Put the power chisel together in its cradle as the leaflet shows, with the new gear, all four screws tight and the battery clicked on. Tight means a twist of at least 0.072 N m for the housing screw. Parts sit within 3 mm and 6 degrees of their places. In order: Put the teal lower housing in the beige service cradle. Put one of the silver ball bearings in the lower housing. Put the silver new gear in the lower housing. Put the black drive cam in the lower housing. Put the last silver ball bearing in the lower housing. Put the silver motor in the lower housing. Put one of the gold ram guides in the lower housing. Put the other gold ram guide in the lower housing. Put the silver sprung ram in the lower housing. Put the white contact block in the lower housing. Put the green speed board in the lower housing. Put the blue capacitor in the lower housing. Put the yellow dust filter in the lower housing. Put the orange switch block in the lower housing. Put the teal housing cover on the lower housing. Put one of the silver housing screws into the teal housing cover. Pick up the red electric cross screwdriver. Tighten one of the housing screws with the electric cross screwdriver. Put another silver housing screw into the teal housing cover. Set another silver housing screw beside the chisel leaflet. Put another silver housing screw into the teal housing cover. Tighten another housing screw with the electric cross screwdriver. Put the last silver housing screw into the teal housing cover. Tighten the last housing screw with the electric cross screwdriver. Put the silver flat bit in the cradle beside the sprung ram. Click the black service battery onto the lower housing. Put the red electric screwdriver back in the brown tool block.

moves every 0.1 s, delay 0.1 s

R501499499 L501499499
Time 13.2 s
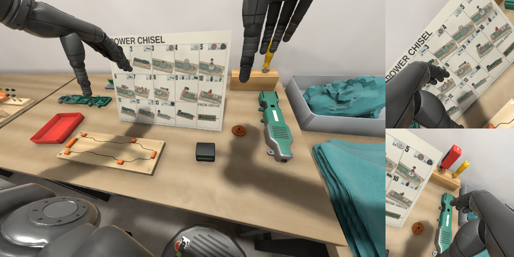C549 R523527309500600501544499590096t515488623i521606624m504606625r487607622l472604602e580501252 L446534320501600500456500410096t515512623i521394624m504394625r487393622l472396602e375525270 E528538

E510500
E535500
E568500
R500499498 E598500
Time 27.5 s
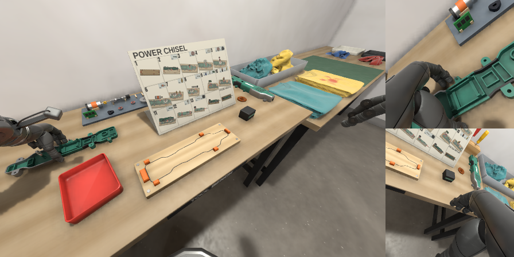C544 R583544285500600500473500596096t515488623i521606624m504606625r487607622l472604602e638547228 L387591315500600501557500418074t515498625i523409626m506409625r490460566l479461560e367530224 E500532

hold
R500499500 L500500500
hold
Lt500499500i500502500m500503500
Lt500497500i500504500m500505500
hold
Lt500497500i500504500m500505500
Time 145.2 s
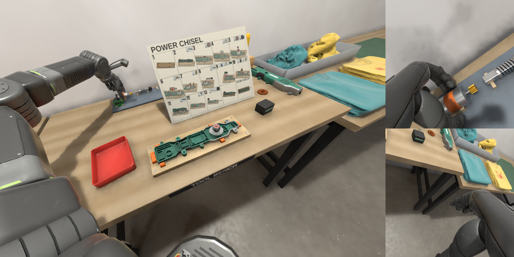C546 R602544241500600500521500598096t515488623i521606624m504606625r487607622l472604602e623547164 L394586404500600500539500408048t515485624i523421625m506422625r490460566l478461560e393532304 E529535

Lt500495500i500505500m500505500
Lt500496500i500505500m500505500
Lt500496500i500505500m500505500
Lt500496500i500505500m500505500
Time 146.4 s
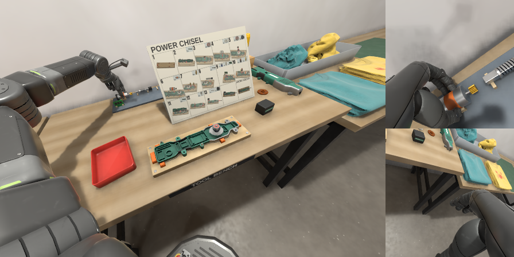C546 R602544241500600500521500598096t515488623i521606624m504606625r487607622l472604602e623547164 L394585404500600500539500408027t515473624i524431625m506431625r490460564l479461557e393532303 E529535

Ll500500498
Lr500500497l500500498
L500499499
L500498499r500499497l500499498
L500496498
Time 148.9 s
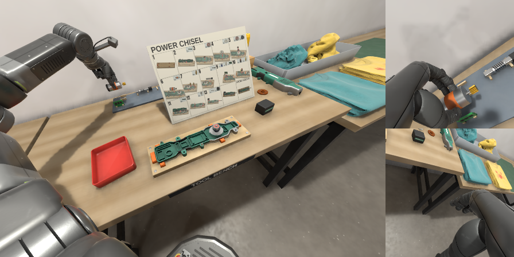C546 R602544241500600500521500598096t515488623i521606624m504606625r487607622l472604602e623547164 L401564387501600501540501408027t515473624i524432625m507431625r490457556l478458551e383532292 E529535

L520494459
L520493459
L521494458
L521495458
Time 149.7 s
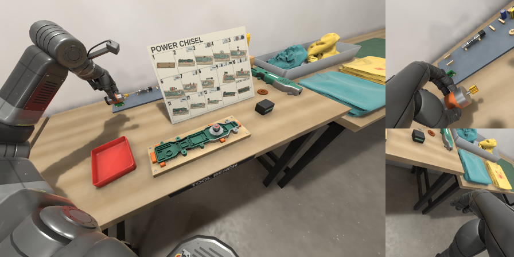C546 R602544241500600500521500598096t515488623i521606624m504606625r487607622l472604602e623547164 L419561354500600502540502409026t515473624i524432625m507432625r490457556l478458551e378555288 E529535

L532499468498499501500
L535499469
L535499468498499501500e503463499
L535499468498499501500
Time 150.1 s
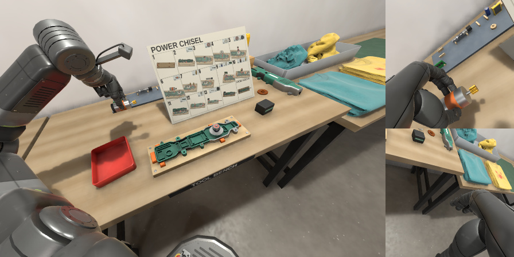C546 R602544241500600500521500598096t515488623i521606624m504606625r487607622l472604602e623546164 L433561341499600501542501409026t515473624i524432625m507432625r490457556l478458551e378544287 E529535

L536499469498499501500t504471489
L537498469e514443496
L537499469499499501500e521434491
L538501473
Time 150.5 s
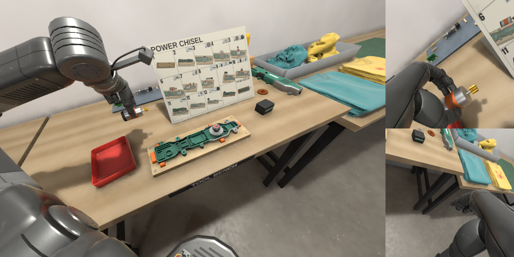C546 R602545241500600500521500598096t515488623i521606624m504606625r487607622l472604602e623546164 L449562328496600500543502410026t516473624i524432625m507432625r490457556l478458551e384521286 E529535

L541503478499499500500
L545504486
L546506491e547462514
L545506494
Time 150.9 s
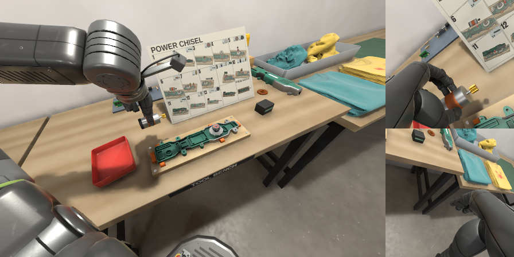C546 R602545241500600501521499598096t515488623i521606624m504606625r487607622l472604602e623547164 L467564322496600500544501410026t516473624i524432625m507432625r490457556l478458551e401501288 E529535

L545507495e548481521
L546507496e548494529
L546510496e547504534
L542517499e545511533
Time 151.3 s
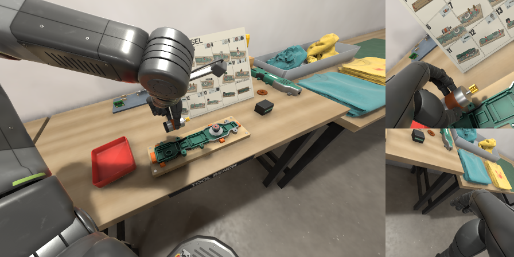C546 R602545241500600501521499598096t515488623i521606624m504606625r487607622l472604602e622547164 L483567321496600499544501410026t516473624i524432625m507432625r490457556l478458551e420497299 E529535

L537523501e542515530
L525521502
L514514502e517513515
L505507501
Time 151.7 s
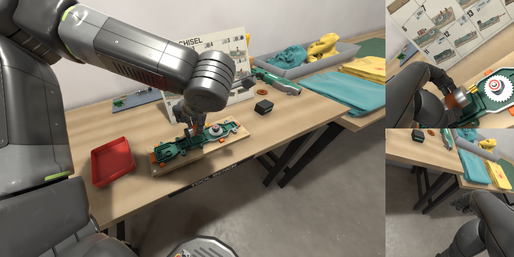C546 R602545241500600501521500598096t515488623i521606624m504606625r487607622l472604602e622547164 L495576322496600499544501410026t516473624i524432625m507432625r490457556l478458551e434502309 E529535

hold
hold
hold
hold
hold
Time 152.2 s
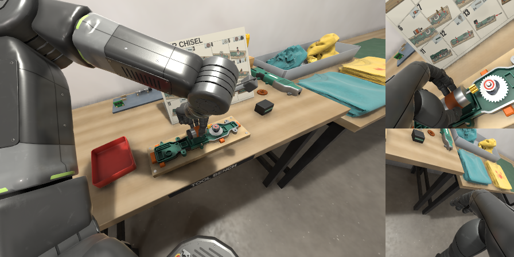C546 R602545241500600501521500598096t515488623i521606624m504606625r487607622l472604602e622547164 L496576322497600499544501410026t516473624i524432625m507432625r490457556l478458551e434503310 E529535

hold
L497499500
hold
Lt502471489m498514495
hold
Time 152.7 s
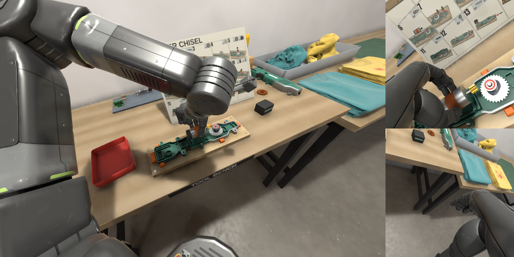C546 R602545241500600501521500598096t515488623i521606624m504606625r487607622l472604602e622547164 L495577322497600499544501410026t516473624i524432625m507432625r490457556l478458551e434503310 E529535

hold
L499499498500502499500
L500500496501504498500
L500502497501504498500
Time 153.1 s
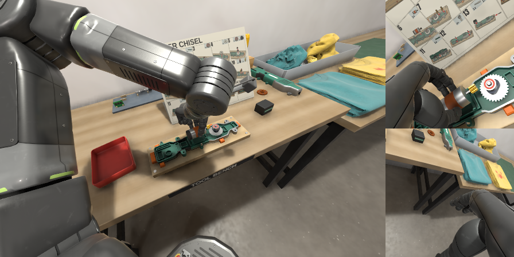C546 R602545241500600500521500598096t515488623i521606624m504606625r487607622l472604602e622547164 L496577321498600500541500409026t516473624i524432625m506433625r490457556l478458551e433503310 E529535

L499503499
L498504499
L498502499
hold
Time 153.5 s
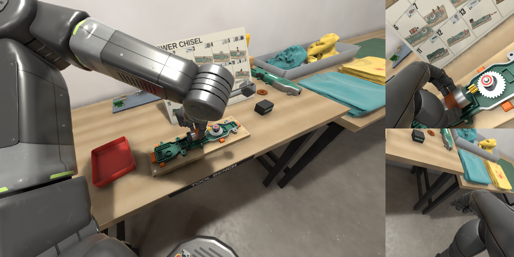C546 R602545241500600501521500598096t515488623i521606624m504606625r487607622l472604602e622547164 L496579321499600500540500408026t516473624i524432625m506433625r490457556l478458551e433504310 E529535

L499499500
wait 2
L500500499e501505504
L500501499
Lt501471489
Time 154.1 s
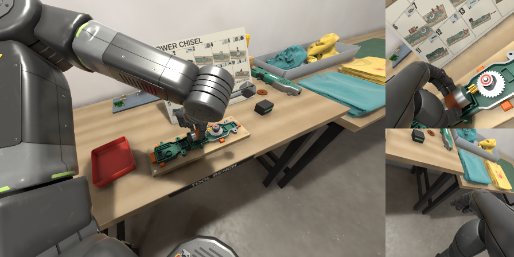C546 R602545241500600501521500598096t515488623i521606624m504606625r487607622l472604602e622547164 L496579321499600500540500408026t516473624i524432625m506433625r490457556l478458551e433505311 E529535

L499499500
hold
hold
Le500503502
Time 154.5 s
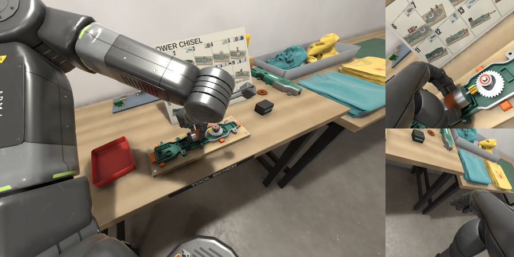C546 R602545241500600501521500598096t515488623i521606624m504606625r487607622l472604602e622547164 L496579321499600500540501408026t515473624i524432625m506432625r490457556l478458551e433505311 E529535

L500499500
L499500500
L499501500
hold
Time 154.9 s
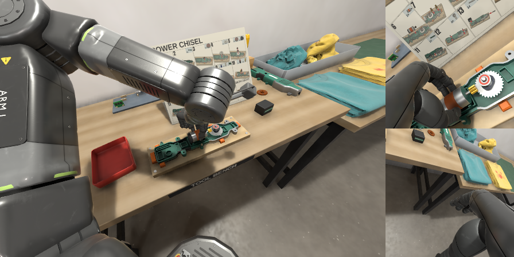C546 R602545241500600500521500598096t515488623i521606624m504606625r487607622l472604602e622547164 L496580321499600500540500408026t515473624i524432625m506432625r490457556l478458551e433506312 E529535

L499501500
L498501500
L498501500
L499501499
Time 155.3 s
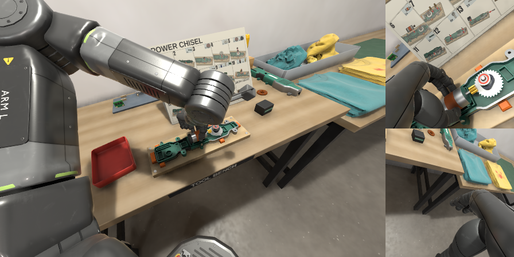C546 R602545241500600501521500598096t515488623i521606624m504606625r487607622l472604602e622547164 L496581321499600500540500408026t515473624i524432625m506432625r490457556l478458551e434507312 E529535

L499500499
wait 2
L498499500
L498500500
L498501500
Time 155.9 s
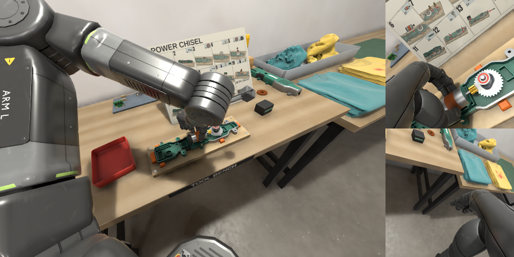C546 R602545241500600501521500598096t515488623i521606624m504606625r487607622l472604602e622547164 L496581321499600500540501408026t515473624i524432625m505432625r490457556l478458551e434507313 E529535

L499502499
L499503499
hold
L499503500
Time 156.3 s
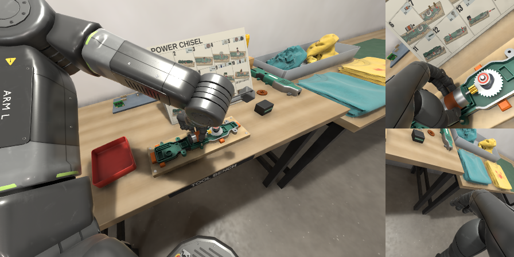C546 R602545241500600501521499598096t515488623i521606624m504606625r487607622l472604602e622547164 L496582322499600501540501408026t515473624i524432625m505432625r490457556l478458551e434507313 E529535

L499504500
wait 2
L499501500
L499499500
L499499500
hold
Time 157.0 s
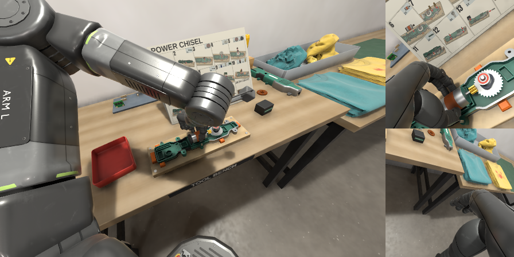C546 R602545241500600500521500598096t515488623i521606624m504606625r487607622l472604602e622547164 L496582321499600500540501408026t515473624i524432625m505432625r490457556l478458551e434507313 E529535

L499499499
hold
Lt502478493i498512497m500510497
Lt500492498i499504499m500504499
Lt500501500i500499500m500499500
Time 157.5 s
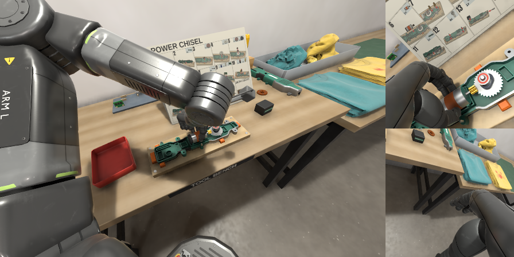C546 R602545241500600501521500598096t515488623i521606624m504606625r487607622l472604602e622547164 L496581321499600500540501408027t514474624i523432625m506432625r490457556l478458551e434507312 E529535

Lt500501500
Lt500501500i500498500m500498500
L499500500t500502500i500498500m500498500
Lt500507500i500494500m500495500r500501501l500501501
Lt500511500i500490500m500490500r500503503l500500503
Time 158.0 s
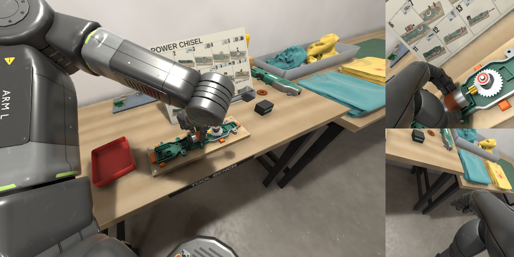C546 R602545241500600501521500598096t515488623i521606624m504606625r487607622l472604602e622547164 L496582321499600500540501408035t514477624i523428625m506428625r490458556l478458551e434507313 E529535

Li500493500m500492500r500502506l500501504
Lr500501504l501502505
Lt501506500m501499500r500500503
Lr500500502
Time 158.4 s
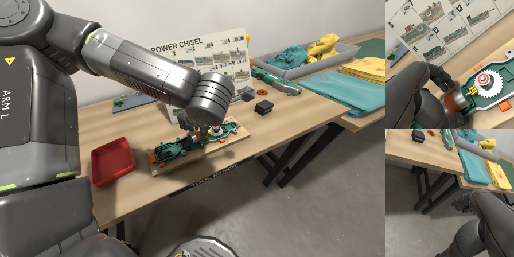C546 R602545241500600501521500598096t515488623i521606624m504606625r487607622l472604602e622547164 L496582321499600500540500408047t515482624i523421625m506420626r490460562l479460557e434507312 E529535

Lt501507501r500500502l500500502
Lr500500502
Lt500508501r500500502
Lr500500502l500500501
Lt500509500r500500502
L499499498l501501501
L499493499t500510500
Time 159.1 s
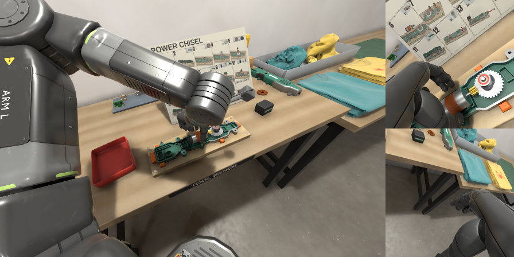C546 R602545241500600500521500598096t515488623i521606624m504606625r487607622l472604602e622547164 L496581321499600500540500408048t515483624i523421625m507420626r490460566l479460559e434507312 E529535

L499486499t500510500
L498477500500501500500t500501500
L495474500500502500500t500495500e486495493
L488475503500505499500
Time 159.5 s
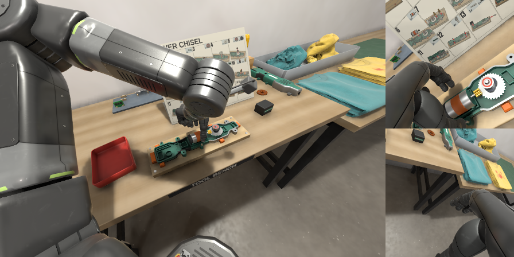C546 R602545241500600501521500598096t515488623i521606624m504606625r487607622l472604602e622547164 L496573321499600500538500408054t515490624i523421625m507420626r490460566l479461560e430504310 E529535

L482480505500508499500t500496500
L477481505501510499500
L478482504501509499500
L482486503500507499500
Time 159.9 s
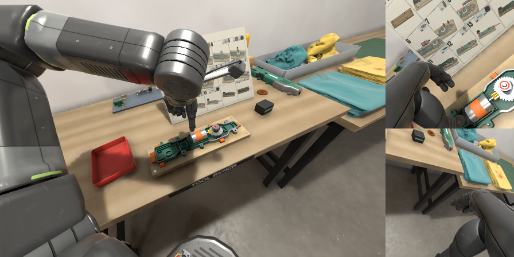C546 R602545241500600501521499598096t515488623i521606624m504606625r487607622l472604602e623547164 L487565323501600501525500403050t515486624i523421625m507420626r490460566l479461560e416506306 E529535

L487490503500505500500
L493495501500503500500
hold
hold
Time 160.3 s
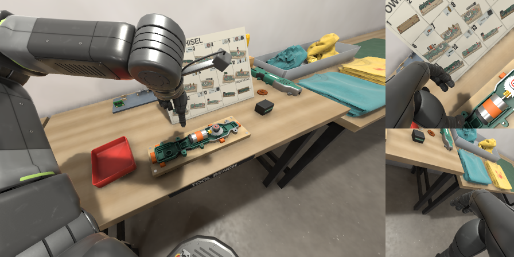C546 R602545241500600501521500598096t515488623i521606624m504606625r487607622l472604602e623547164 L485563324501600500522500402050t515486624i523421625m507420626r490460566l479461560e411508304 E529535

hold
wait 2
R499496499 L499497499e500493497
R499490499e499492499 L499491498e500481490
R498485498e499487498 L499485498501500500500e500470484
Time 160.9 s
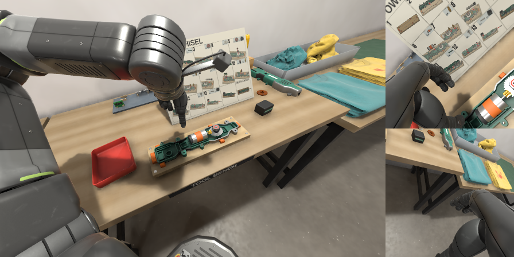C545 R603545241500600501521499598096t515488623i521606624m504606625r487607622l472604602e623547164 L485563324501600500522500402050t515486624i523421625m507420626r490460566l479461560e411507303 E529535

R498481498501500500500e498482497 L498481498e501465482
R498477498e498478498 L498477499e501463482
R499473499e499476501 L499473499e501461481
R499474500500500499500e499476501 L499474500e502464484
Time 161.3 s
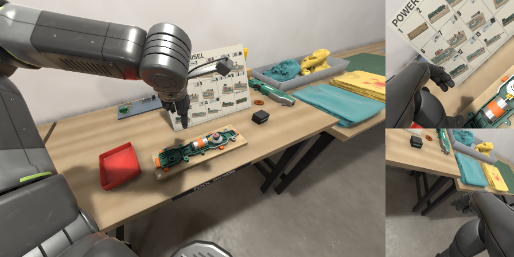C543 R605545246500600501522499598096t515488623i521606624m504606625r487607622l472604602e625548169 L488564329501600501521501402050t515486624i523421625m507420626r490460566l479461560e415501301 E529535

R499475501e499476500 L499475501e502466486
R499477501e498477499 L499478500e502469489
R500478501e498478498 L500479500e502470490
R500479500e498479497 L500480501e503471491
